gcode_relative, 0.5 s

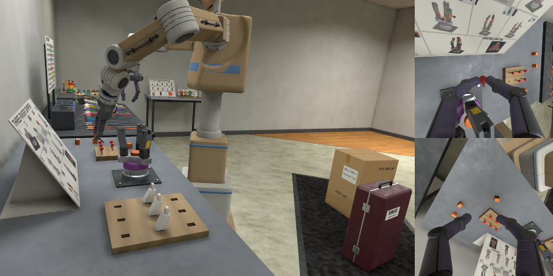R 428 -122 243, 10 20 -97, -88 48 1, 47, tips 0 -32 146, 0 32 147. L 420 380 176, 38 -34 -86, 32 -82 47, 9, tips 0 11 146, 0 -14 147. Base. Camera 85 1334 422, -6 -97 -24, -100 4 8

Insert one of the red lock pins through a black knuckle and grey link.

T1 G91 G1 X0.4 Y0.0 Z-0.2 A0.0 B0.0 C0.0 S47.0
T2 G91 G1 X-69.4 Y57.5 Z-42.7 A-16.3 B26.5 C0.8 S0.0
